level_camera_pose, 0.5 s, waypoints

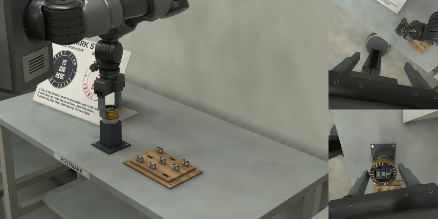R -174 753 1718, 0 100 0, 55 0 83, 72. L -353 380 1694, 0 100 0, 92 0 -38, 110. Camera 890, 1 40 92, 100 -1 0
R457688679500600500555500583072 L412595674500600500592500462110

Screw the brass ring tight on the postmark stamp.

R457688679500600500474500597072 L412595673
